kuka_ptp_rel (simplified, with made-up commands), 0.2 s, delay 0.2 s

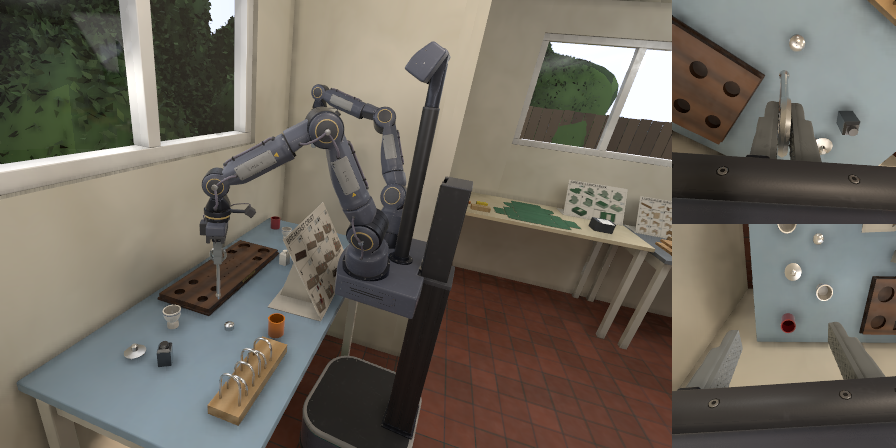R joints 11 24 22 55 -29 104 -8, 499 -319 462, 0 0 -100, -18 98 0, 77. L joints 2 23 -36 92 -4 58 1, 416 457 230, 0 0 -100, -55 83 0, 9. Torso joints 595. Base. Camera -175 1153 721, 31 -87 -37, -92 -38 11

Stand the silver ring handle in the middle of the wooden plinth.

R: PTP_REL {A1 0.00, A2 -0.06, A3 0.01, A4 0.04, A5 0.01, A6 0.01, A7 0.01}
R: GRIP(77.1)
L: PTP_REL {A1 -3.55, A2 2.17, A3 -2.35, A4 -1.10, A5 1.98, A6 0.57, A7 8.93}
L: GRIP(0.0)
